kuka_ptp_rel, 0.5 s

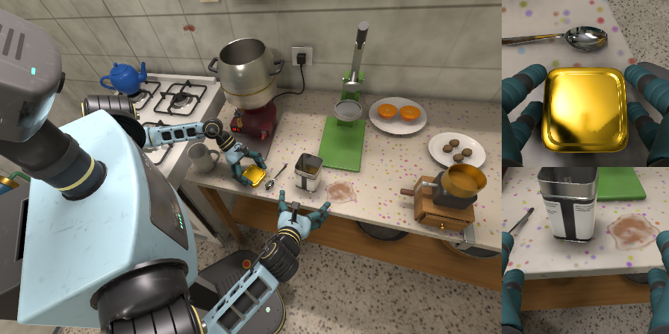R joints -29 2 -17 126 -150 43 -131, 404 -26 962, 67 59 -45, 66 -75 0, 112, tips 19 -66 131, 19 66 131, -19 66 131, -19 -66 131. L joints -29 40 0 119 -111 58 -149, 341 196 888, 27 -61 -74, -91 -41 0, 63, tips 19 40 131, 19 -39 131, -19 -45 131, -19 45 131. Torso joints 816. Camera 228 -303 1640, 12 57 -81, 88 -44 -17

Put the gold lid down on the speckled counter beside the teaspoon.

R: PTP_REL {A1 0.27, A2 0.03, A3 0.09, A4 -0.22, A5 0.14, A6 0.05, A7 0.02}
L: PTP_REL {A1 0.08, A2 0.00, A3 -0.06, A4 -0.03, A5 -0.03, A6 0.03, A7 0.05}
L: GRIP(110.7)
L: SET_thumb({thumb_x 0.0, thumb_y 24.4, thumb_z 0.1})
L: SET_index({index_x 0.0, index_y -25.8, index_z 0.4})
L: SET_middle({middle_x 0.0, middle_y -24.9, middle_z 17.0})
L: SET_ring({ring_x 0.0, ring_y 25.1, ring_z 17.1})
